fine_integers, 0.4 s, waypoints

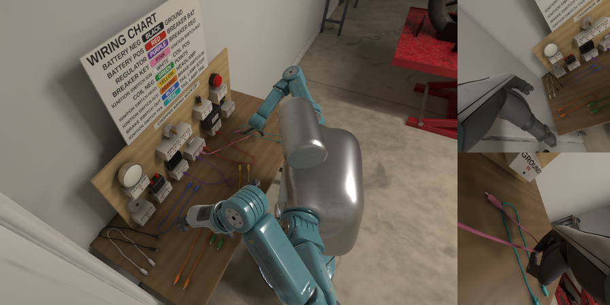R 301 -421 840, -28 -6 -96, 23 -97 0, 0, tips 17 41 107, 19 51 108, 7 45 62. L 329 342 1283, 0 0 -100, -100 0 0, 96, tips 15 12 123, 21 -106 124, 4 -106 125. Base. Camera 171 576 1927, 20 -59 -78, -97 -25 -6
30087,-42110,84016,30574,3557,-4460,0,1699,4148,10720,1920,5092,10821,684,4485,6249,32915,34157,128262,22213,-22206,4,9600,1514,1195,12310,2121,-10564,12425,406,-10618,12530,0,0,0

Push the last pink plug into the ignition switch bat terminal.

29521,-43054,84013,30501,3552,-4536,32,1900,4939,10266,2093,4355,10332,683,4488,6240,32888,34139,128280,22217,-22209,3,9600,1513,1195,12310,2121,-10564,12425,406,-10617,12530,-2,-3,-2
